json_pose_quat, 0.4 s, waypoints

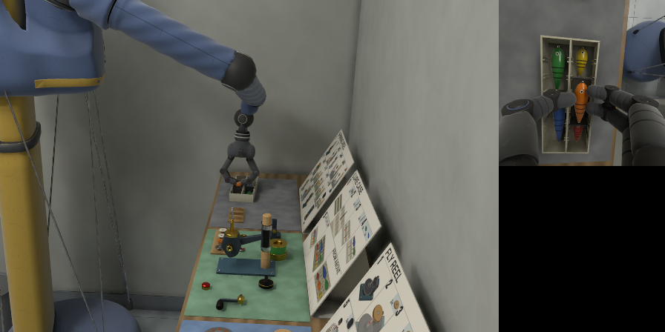R 670 -5 39, -9 -11 -99, -94 34 5, 15, tips 0 -21 158, 15 16 160, -15 17 160. Camera 170 -2038 811, 24 92 -32, 97 -25 3
{"arm": {"position": [0.670, -0.005, 0.039], "rotation": [0.067, 0.575, -0.815, 0.019], "gripper": 0.015, "thumb": [0.000, -0.021, 0.158], "index": [0.015, 0.016, 0.160], "middle": [-0.015, 0.017, 0.160]}}

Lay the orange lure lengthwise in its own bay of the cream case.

{"arm": {"position": [0.670, -0.005, 0.037], "rotation": [0.067, 0.575, -0.815, 0.018], "gripper": 0.000, "thumb": [0.000, -0.016, 0.157], "index": [0.015, 0.012, 0.158], "middle": [-0.015, 0.012, 0.158]}}
